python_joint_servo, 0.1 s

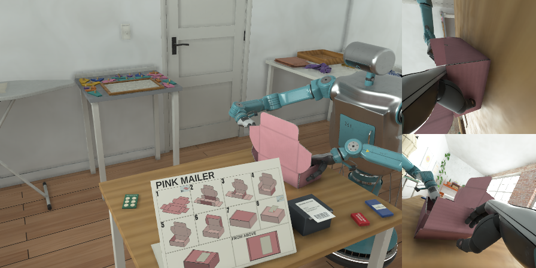R joints 72 45 -48 69 132 -65 -56, 622 -191 84, -4 65 -76, 45 69 57, 40, tips 15 19 124, 21 74 125, 4 74 126. L joints 79 48 -76 119 35 -44 -17, 596 110 30, 74 8 -67, -11 99 -1, 3, tips 9 -36 123, 21 -54 124, 4 -55 125. Torso joints 148. Base. Camera 1643 996 801, -47 -78 -41, -86 51 1
right.servo_j([1.263, 0.780, -0.832, 1.208, 2.302, -1.133, -0.977])
right.gripper.move(0.040)
right.move_thumb(0.015, 0.019, 0.124)
right.move_index(0.021, 0.074, 0.125)
right.move_middle(0.004, 0.074, 0.126)
left.servo_j([1.381, 0.843, -1.329, 2.074, 0.606, -0.766, -0.301])
left.gripper.move(0.003)
left.move_thumb(0.009, -0.036, 0.123)
left.move_index(0.021, -0.054, 0.124)
left.move_middle(0.004, -0.055, 0.125)
torso.move(0.148)
base.move(0.000, 0.000, 0.000)

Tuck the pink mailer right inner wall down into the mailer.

right.servo_j([1.274, 0.696, -0.797, 1.081, 2.330, -1.246, -1.145])
right.move_thumb(0.015, 0.020, 0.124)
left.servo_j([1.371, 0.838, -1.342, 2.051, 0.610, -0.753, -0.310])
left.gripper.move(0.000)
left.move_thumb(0.018, -0.061, 0.113)
left.move_index(0.020, -0.039, 0.117)
left.move_middle(0.004, -0.046, 0.121)
torso.move(0.147)
